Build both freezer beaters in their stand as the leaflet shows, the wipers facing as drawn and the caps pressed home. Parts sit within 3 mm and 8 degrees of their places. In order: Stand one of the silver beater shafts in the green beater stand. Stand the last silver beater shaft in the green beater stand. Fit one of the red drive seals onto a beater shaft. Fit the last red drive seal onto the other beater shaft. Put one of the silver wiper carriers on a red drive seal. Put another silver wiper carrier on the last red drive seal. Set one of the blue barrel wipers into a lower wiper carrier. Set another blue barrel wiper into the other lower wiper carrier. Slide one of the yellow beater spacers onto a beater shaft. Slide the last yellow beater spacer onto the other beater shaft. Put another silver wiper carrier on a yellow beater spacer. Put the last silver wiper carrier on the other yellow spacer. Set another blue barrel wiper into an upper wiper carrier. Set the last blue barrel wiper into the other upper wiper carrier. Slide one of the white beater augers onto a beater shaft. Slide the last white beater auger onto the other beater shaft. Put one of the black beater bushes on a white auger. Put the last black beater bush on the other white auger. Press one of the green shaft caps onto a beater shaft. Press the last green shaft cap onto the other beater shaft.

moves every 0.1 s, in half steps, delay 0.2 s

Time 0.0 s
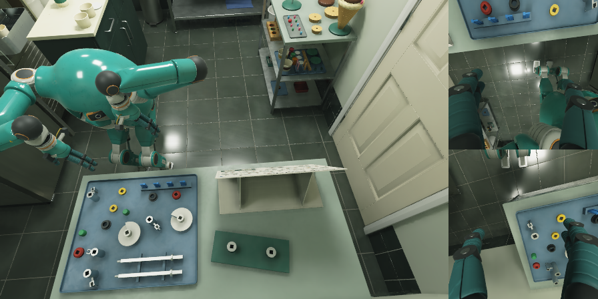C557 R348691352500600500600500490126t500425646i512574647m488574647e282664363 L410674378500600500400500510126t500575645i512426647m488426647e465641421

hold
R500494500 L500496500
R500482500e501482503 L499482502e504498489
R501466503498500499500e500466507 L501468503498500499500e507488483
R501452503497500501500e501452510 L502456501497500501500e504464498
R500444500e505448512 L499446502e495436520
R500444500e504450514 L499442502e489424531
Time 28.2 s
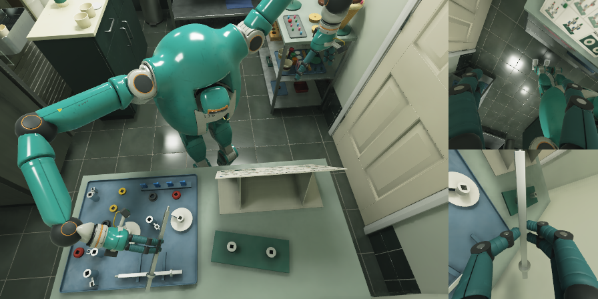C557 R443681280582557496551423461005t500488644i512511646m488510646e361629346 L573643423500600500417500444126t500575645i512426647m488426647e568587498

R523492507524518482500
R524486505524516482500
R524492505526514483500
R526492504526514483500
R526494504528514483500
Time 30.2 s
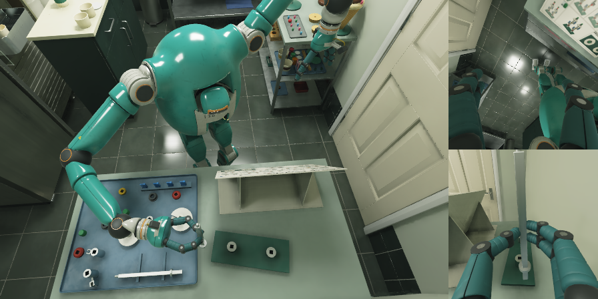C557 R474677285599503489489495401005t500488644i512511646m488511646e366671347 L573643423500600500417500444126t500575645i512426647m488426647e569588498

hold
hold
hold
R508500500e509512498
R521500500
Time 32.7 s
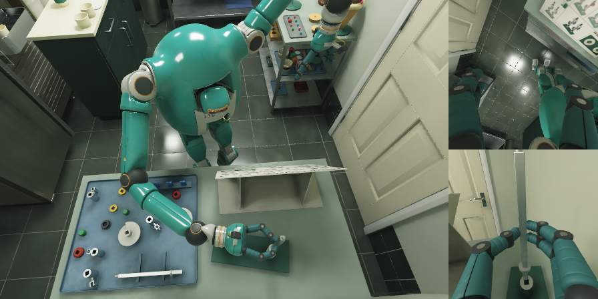C557 R530683280599501487487499401005t500488644i512511646m488510646e413685333 L573643423500600500417500444126t500575645i512426647m488426647e569588498

hold
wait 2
R499502502
R499506502
R499508502
R498508499
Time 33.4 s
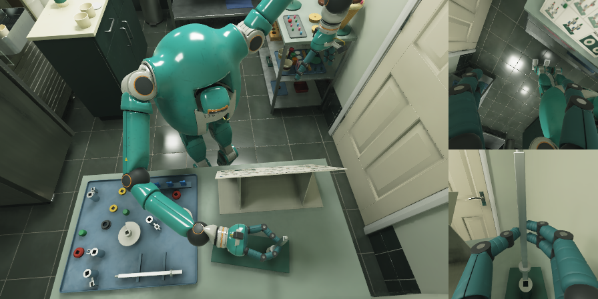C557 R530684280599502487487499401005t500488644i512511646m488510646e414685334 L573643423500600500417500444126t500575645i512426647m488426647e569588498

R498506499
R499506502
R499508502
R498508499
R498506499
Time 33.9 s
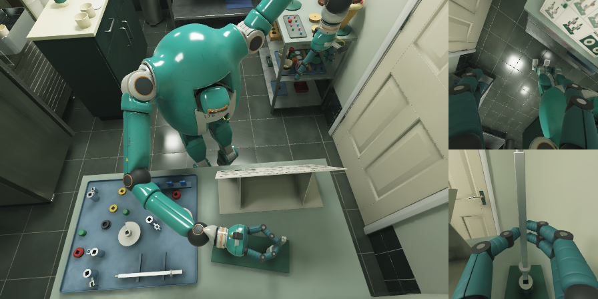C557 R530686280599502487487499401005t500488644i512511646m488510646e414687335 L573643423500600500417500444126t500575645i512426647m488426647e569588498

R500504500
R500504500
R499504502
R499504502
R502504501
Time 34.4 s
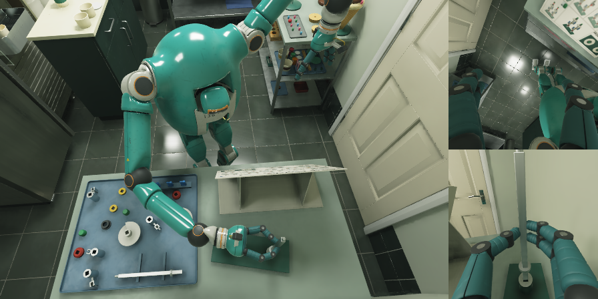C557 R530688280599502487487499401005t500488644i512511646m488510646e414688335 L573643423500600500417500444126t500575645i512426647m488426647e569588498

R500504500
R500502500
R500502500t500525487i500477488m500477487
R500502500
R500504500
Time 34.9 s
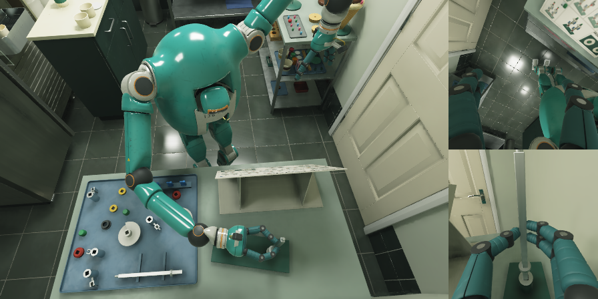C557 R530689280599502487487499401005t500488644i512511646m488510646e415689336 L573643423500600500417500444126t500575645i512426647m488426647e569588498

R500504500
R500504500
R498504499
R498506501
R500500500
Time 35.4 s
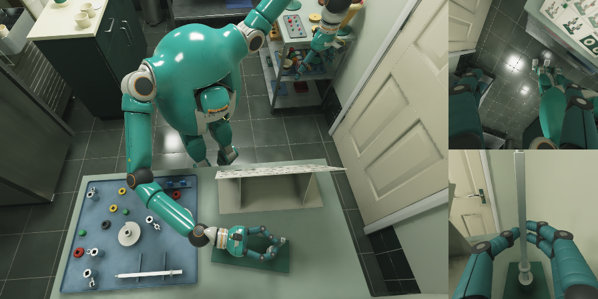C557 R530690280599501487487498401005t500488644i512510646m488510646e415689336 L573643423500600500417500444126t500575645i512426647m488426647e569588498

hold
hold
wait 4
R500498500
R498496499
hold
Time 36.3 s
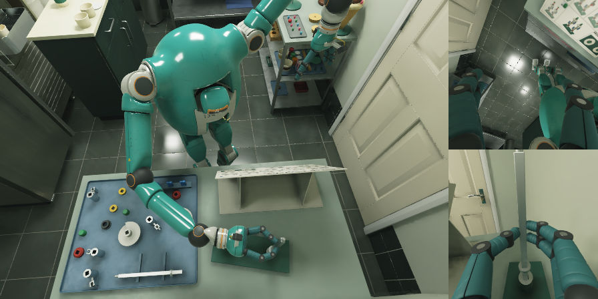C557 R530690280599502487487499401005t500488644i512510646m488510646e415689336 L573643423500600500417500444126t500575645i512426647m488426647e569588498

R501496498
hold
hold
R502498501
R502502501
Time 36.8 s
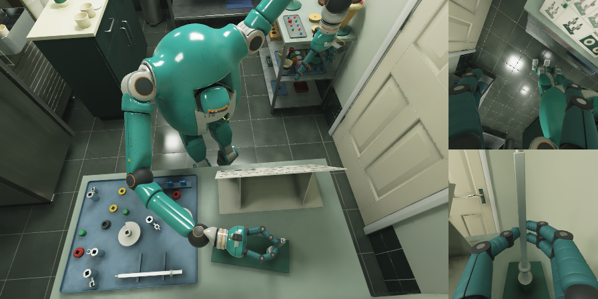C557 R530690280599502487487499401005t500488644i512510646m488510646e415689336 L573643423500600500417500444126t500575645i512426647m488426647e569588498

R500504500
R498504499
R499504502
R499504502
R499504502
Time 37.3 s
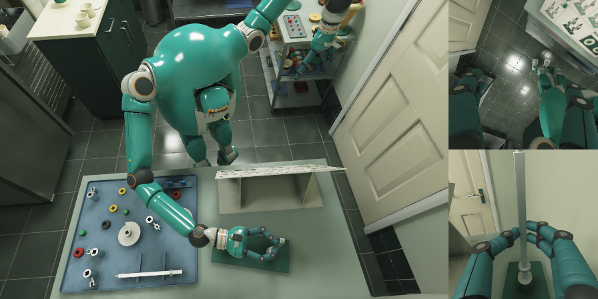C557 R530691280599502487487499401005t500488644i512510646m488510646e416689336 L573643423500600500417500444126t500575645i512426647m488426647e569588498

R500504500
R500504500
R499504502
R499504502
hold
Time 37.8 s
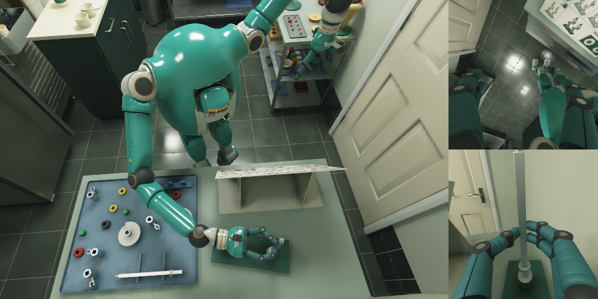C557 R530692280599502487487499401005t500488644i512510646m488510646e416690337 L573643423500600500417500444126t500575645i512426647m488426647e569588498

R500502500
R500502500
R500502500
hold
hold
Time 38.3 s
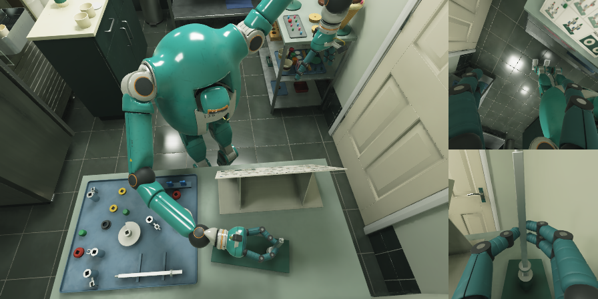C557 R530693280599502487487499401005t500488644i512510646m488510646e416691337 L573643423500600500417500444126t500575645i512426647m488426647e569588498

hold
R500500500
R500504500
R500506500
R499508502
R499506502
R500506500
R500506500
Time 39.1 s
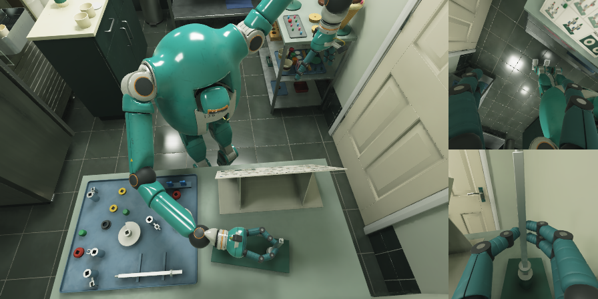C557 R530695280599502487487498401005t500488644i512510646m488510646e417692338 L573643423500600500417500444126t500575645i512426647m488426647e569588498

R500508500
R500508500
R499506502
R499506502
R500508500
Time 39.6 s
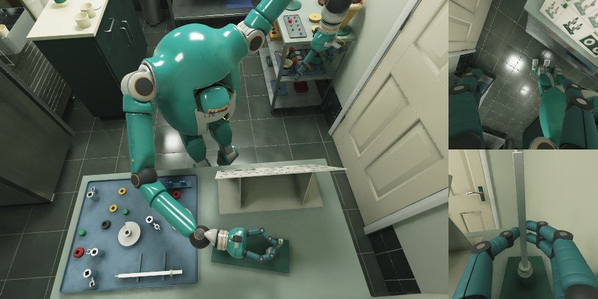C557 R530697280599502487487499401005t500488644i512510646m488510646e418693339 L573643423500600500417500444126t500575645i512426647m488426647e569588498

R500510500
R500508500
R500506500
R500508500
R500510500
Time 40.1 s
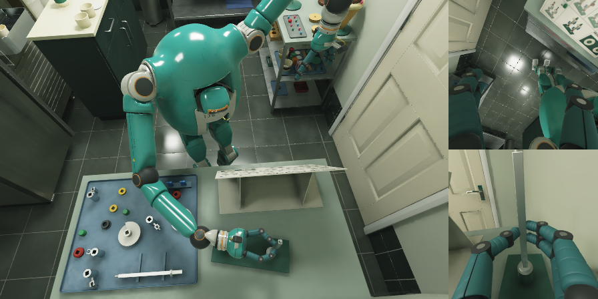C557 R530699280599501487487499401005t500488644i512510646m488510646e419694339 L573643423500600500417500444126t500575645i512426647m488426647e569588498

hold
R500500500
hold
hold
hold
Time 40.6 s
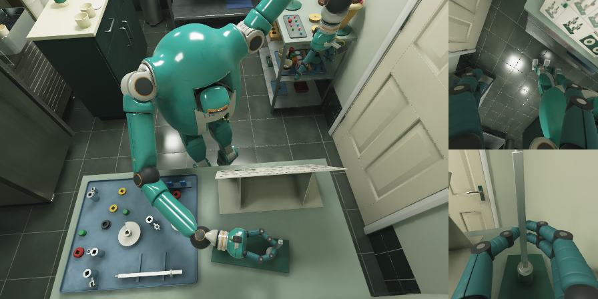C557 R530699280599501487487499401005t500488644i512510646m488510645e419694339 L573643423500600500417500444126t500575645i512426647m488426647e569588498

hold
hold
R500500500
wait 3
Rt500516493i500486494m500486494
Rt500503499i500497499m500497499
Rt500499500i500501500m500501500
Rt500498500i500502500m500502500
Rt500497500i500503500m500503500
Rt500494500i500507500m500507500
Rt500488500i500513500m500513500
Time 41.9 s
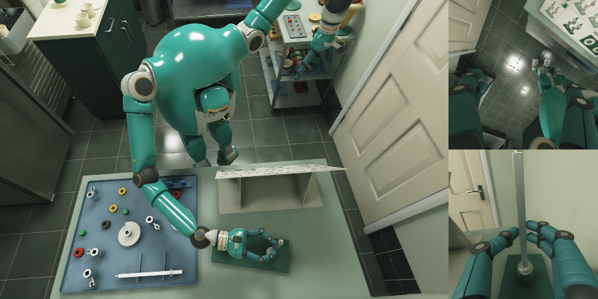C557 R530699280599502487487499401011t500485645i512513646m488513646e419694339 L573643423500600500417500444126t500575645i512426647m488426647e569588498

Rt500490500
hold
hold
hold
hold
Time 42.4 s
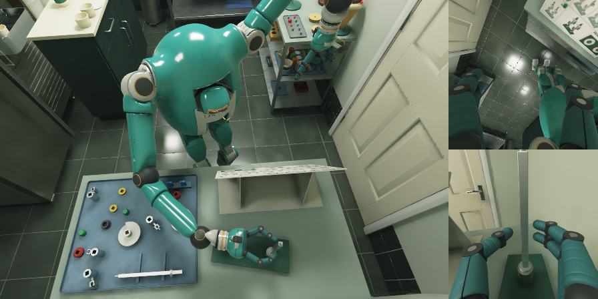C557 R530699280599502487487499401035t500473645i512525646m488525646e419694339 L573643423500600500417500444126t500575645i512426647m488426647e569588498

hold
hold
hold
hold
R485498502
R465496504
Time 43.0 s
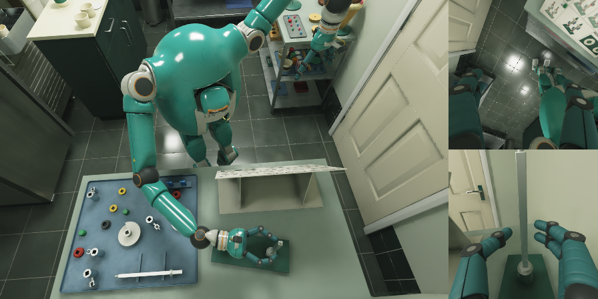C557 R530699280599502487487499401036t500473645i512526646m488526646e419694339 L573643423500600500417500444126t500575645i512426647m488426647e569588498

R446492507
R435486508
R427478507t500503500i500498500m500498500
R421468506501500498500t500501500i500499500m500499500
R419462507t500503500i500497500m500497500
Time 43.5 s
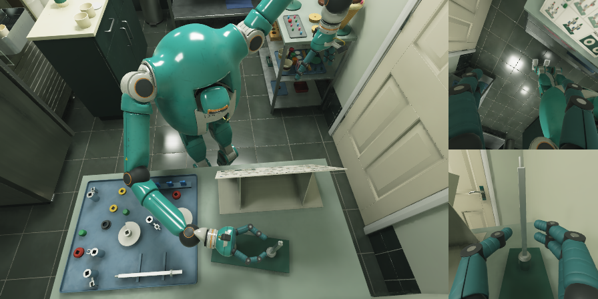C557 R518696281599502487487499401036t500473645i512526646m488526646e404694341 L573643423500600500417500444126t500575645i512426647m488426647e569588498

R420462509t500499500i500501500m500501500
R420460509501498498500t500503500i500498500m500498500e428474512
R420460507t500499500i500501500m500501500
R420460507t500503500i500498500m500498500
R420462507t500500501
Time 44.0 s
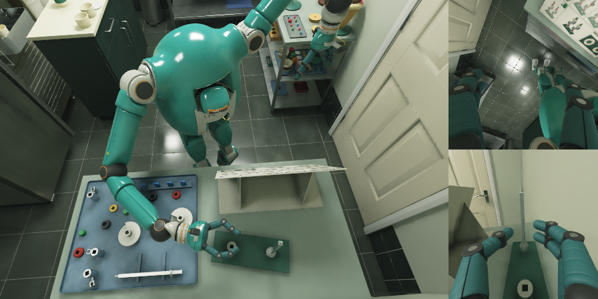C557 R495686283599501487487499401031t500476645i512524646m488524646e383688345 L573643423500600500417500444126t500575645i512426647m488426647e569588498

R424464504500498500500t500503500i500498500m500498500
R429470501495498503500t500500501
R442482497485496508500t500503499i500498500m500498500
R458494494477494514500t500500501i500501500m500501500
R467502490471496519500t500500501i500499500m500499500
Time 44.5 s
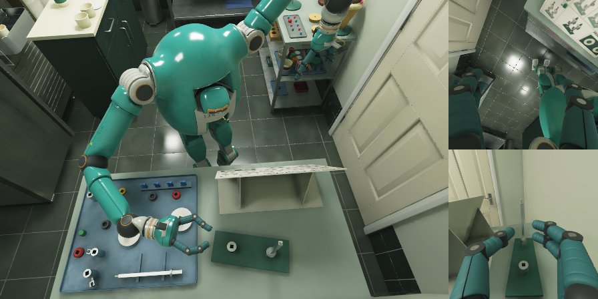C557 R475677285599502488488496401028t500477646i512522646m488522646e369681350 L573643423500600500417500444126t500575645i512426647m488426647e569588498

R467502490470496518500t500500501i500501500m500501500
R465502492471494519500i500499500m500499500e484470497
R465502492471494519500t500500499
R467502490471492519500
R469504491471490519500
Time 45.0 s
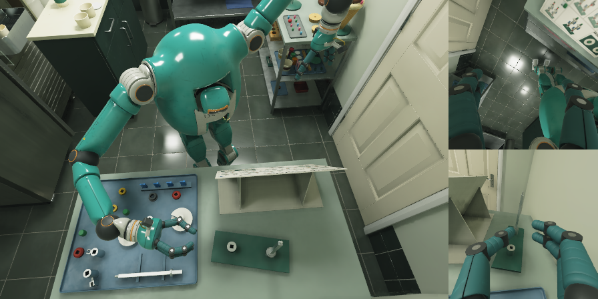C557 R465677282598516490496469405027t500478646i512522646m488522646e365674349 L573643423500600500417500444126t500575645i512426647m488426647e569588498

R471500491471490519500
R469502491471492519500
R472502489472490517500
R474502490474488517500
R474502490474486517500
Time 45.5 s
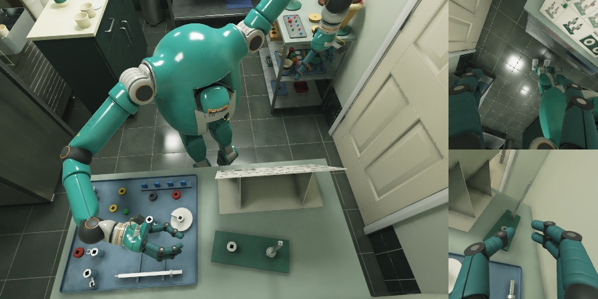C557 R456678280595531492511444418026t500478645i512521646m488521646e363669348 L573643423500600500417500444126t500575645i512426647m488426647e569588498

R474502490474486517500
R474504490474486517500e496476493
R474506490473486519500
R476506491474484517500
R478502491475482515500
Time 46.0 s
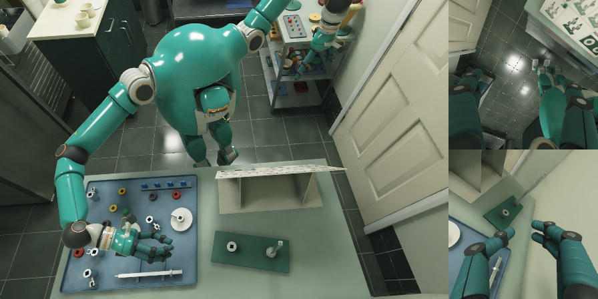C557 R449679277590544495531429437026t500478645i512521646m488521646e363664346 L573643423500600500417500444126t500575645i512426647m488426647e569589498

R478506491474482517500
R480506492474482517500
R480506492476482516500
R481508494476482516500
R481508492476480516500
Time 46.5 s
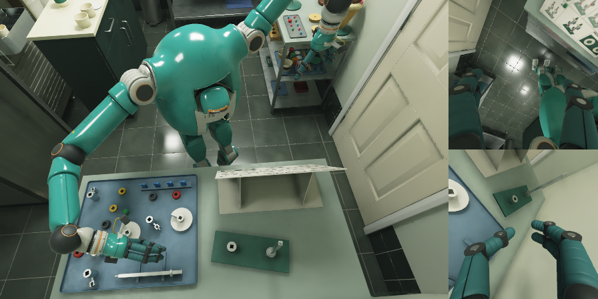C557 R442681275582557497551423462026t500478645i512521646m488521646e364661344 L573643423500600500417500444126t500575645i512426647m488426647e569589498

R481508492478480516500
R481508492478480516500
R481508492478478516500
R483508493478476516500
R483510493478476516500
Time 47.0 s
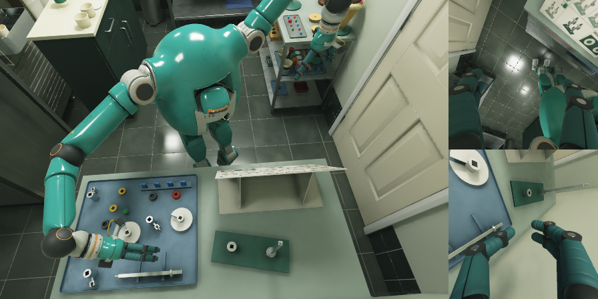C557 R437684273573568498567427490026t500478645i512521646m488521646e366658342 L573643423500600500417500444126t500575645i512426647m488426647e569589498

R484512491481476515500
R486512492481476515500
R485512493481476515500
R487510494481476515500
R490510493483476516500
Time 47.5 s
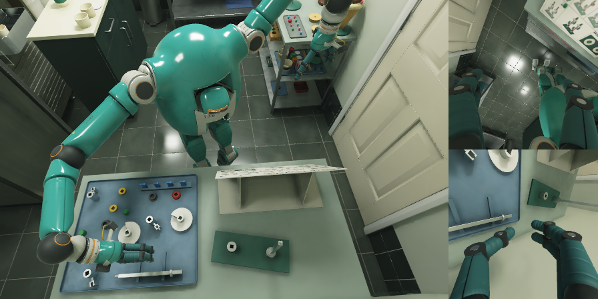C557 R432687271563578500576438521026t500478645i512521646m488521646e369656339 L573643423500600500417500444126t500575645i512426647m488426647e569589498

R490512493485474516500
R490514493485472516500
R490512491485472514500
R490512493485472514500
R490514493485472514500
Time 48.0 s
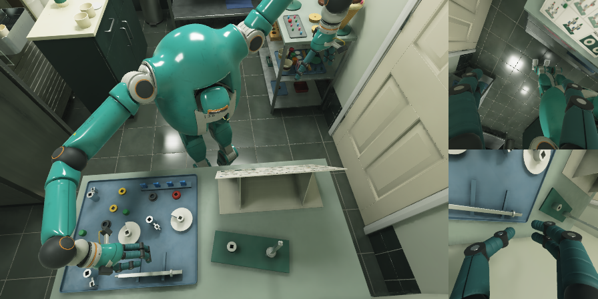C557 R429690269551586501575455548026t500478645i512521646m488521646e373655336 L573643423500600500417500444126t500575645i512426647m488426647e569589498

R492516493485472514500
R493514494487472515500
R492514493489472516500
R492512491487472515500
R494516492489470516500
